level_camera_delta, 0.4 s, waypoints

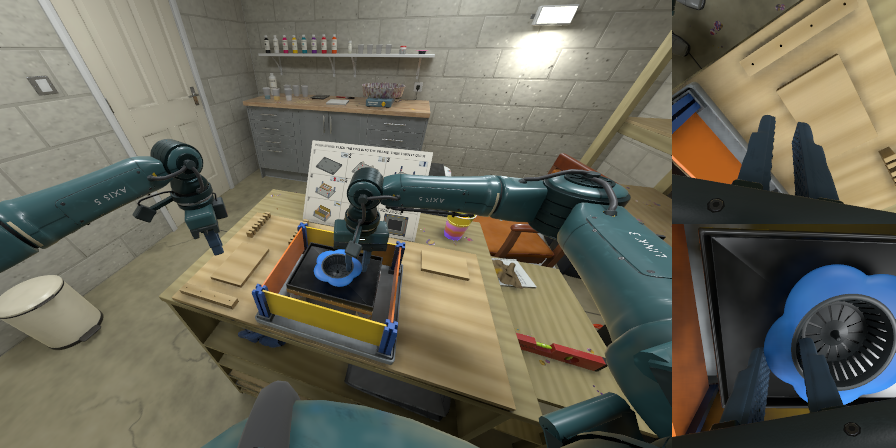R 49 408 360, -3 100 1, -100 -3 4, 26. L -277 361 379, 0 100 0, -47 0 88, 16. Base. Head -13 38. Camera 530, 0 62 79, 100 0 0

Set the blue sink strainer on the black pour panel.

R500501500500500500518 L493498486 B500500500
